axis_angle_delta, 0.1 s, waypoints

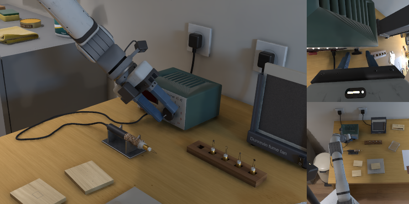R 583 505 45, 73 -14 -67, 51 -54 67, 48. Camera 556 -315 439, 0 91 -41, 100 1 3

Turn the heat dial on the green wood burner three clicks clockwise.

position: 0.3 0.0 -0.3; rotation: 0.40 -0.66 0.64 0.1
